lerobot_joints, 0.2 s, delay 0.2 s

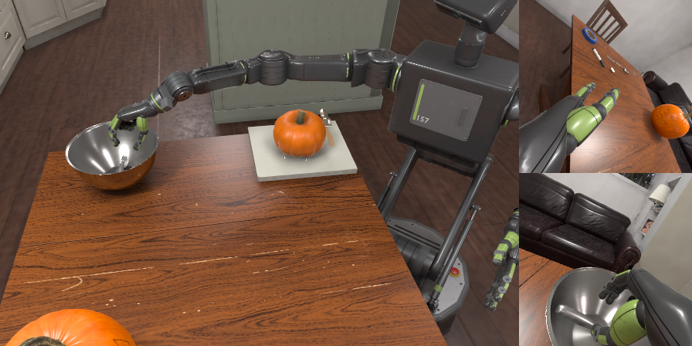R joints 87 60 -78 40 58 -42 46, 627 -696 150, 39 -9 -92, 56 -77 31, 38, tips 15 20 124, 24 73 125, 7 73 126, -10 41 66, -21 39 59. L joints 21 66 -23 134 29 -47 145, 491 197 176, 56 -81 -17, -75 -58 33, 49, tips 69 -88 86, 34 -146 93, 6 -157 98, -22 -146 96, -50 -124 81. Torso joints 282. Camera 1224 196 904, -62 -44 -65, -59 81 0
{"right_j1.pos": 86.6, "right_j2.pos": 60.2, "right_j3.pos": -77.8, "right_j4.pos": 39.8, "right_j5.pos": 58.3, "right_j6.pos": -41.5, "right_j7.pos": 45.7, "right_grip.pos": 40, "right_thumb_x.pos": 14.8, "right_thumb_y.pos": 20.0, "right_thumb_z.pos": 124.5, "right_index_x.pos": 24.0, "right_index_y.pos": 73.3, "right_index_z.pos": 125.1, "right_middle_x.pos": 6.8, "right_middle_y.pos": 73.0, "right_middle_z.pos": 125.6, "right_ring_x.pos": -9.7, "right_ring_y.pos": 40.5, "right_ring_z.pos": 66.2, "right_little_x.pos": -21.0, "right_little_y.pos": 38.7, "right_little_z.pos": 59.4, "left_j1.pos": 20.9, "left_j2.pos": 65.9, "left_j3.pos": -23.2, "left_j4.pos": 134.5, "left_j5.pos": 29.1, "left_j6.pos": -47.1, "left_j7.pos": 145.3, "left_grip.pos": 51, "left_thumb_x.pos": 68.8, "left_thumb_y.pos": -87.8, "left_thumb_z.pos": 86.4, "left_index_x.pos": 34.2, "left_index_y.pos": -146.3, "left_index_z.pos": 92.6, "left_middle_x.pos": 5.7, "left_middle_y.pos": -156.7, "left_middle_z.pos": 98.2, "left_ring_x.pos": -22.4, "left_ring_y.pos": -146.0, "left_ring_z.pos": 96.1, "left_little_x.pos": -49.6, "left_little_y.pos": -123.6, "left_little_z.pos": 81.5, "t1.pos": 281.9}

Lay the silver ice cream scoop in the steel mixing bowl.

{"right_j1.pos": 92.4, "right_j2.pos": 68.5, "right_j3.pos": -76.1, "right_j4.pos": 58.4, "right_j5.pos": 53.0, "right_j6.pos": -54.4, "right_j7.pos": 51.8, "right_grip.pos": 40, "right_thumb_x.pos": 14.6, "right_thumb_y.pos": 19.5, "right_thumb_z.pos": 124.4, "right_index_x.pos": 23.8, "right_index_y.pos": 73.8, "right_index_z.pos": 125.8, "right_middle_x.pos": 6.8, "right_middle_y.pos": 72.9, "right_middle_z.pos": 125.7, "right_ring_x.pos": -9.7, "right_ring_y.pos": 40.5, "right_ring_z.pos": 66.3, "right_little_x.pos": -21.6, "right_little_y.pos": 38.7, "right_little_z.pos": 59.4, "left_j1.pos": 20.9, "left_j2.pos": 65.9, "left_j3.pos": -23.2, "left_j4.pos": 134.5, "left_j5.pos": 29.1, "left_j6.pos": -47.1, "left_j7.pos": 145.3, "left_grip.pos": 50, "left_thumb_x.pos": 68.9, "left_thumb_y.pos": -87.8, "left_thumb_z.pos": 86.3, "left_index_x.pos": 34.2, "left_index_y.pos": -146.3, "left_index_z.pos": 92.6, "left_middle_x.pos": 5.8, "left_middle_y.pos": -157.3, "left_middle_z.pos": 97.3, "left_ring_x.pos": -22.5, "left_ring_y.pos": -147.9, "left_ring_z.pos": 93.3, "left_little_x.pos": -49.7, "left_little_y.pos": -123.6, "left_little_z.pos": 81.4, "t1.pos": 281.9}
